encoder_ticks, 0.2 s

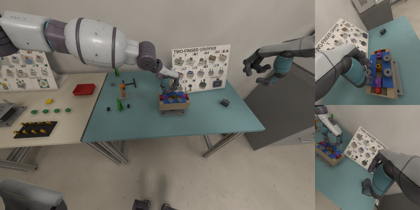R joints 123 77 -83 125 84 -67 25, 614 -298 301, 1 0 -100, 90 43 0, 13, tips 24 34 133, 26 82 135, 9 54 93. L joints 129 44 -114 116 73 -39 32, 671 32 134, 0 -1 -100, -66 75 -1, 27, tips 21 -34 153, 34 -82 155, 9 -82 155. Torso joints 457. Base. Head 11 51. Camera 203 13 560, 62 12 -77, 18 -98 0
3453,2924,1099,3471,3008,1288,2336,13,24,34,133,26,82,135,9,54,93,3517,2546,751,3363,2884,1609,2413,27,21,-34,153,34,-82,155,9,-82,155,457,0,0,2048,2169,2625

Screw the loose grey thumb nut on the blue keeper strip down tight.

3450,2925,1097,3470,3007,1291,2335,14,24,34,133,25,82,135,9,54,93,3455,2544,826,3408,2697,1449,2715,27,21,-34,153,33,-82,155,9,-82,154,459,0,0,2048,2169,2625
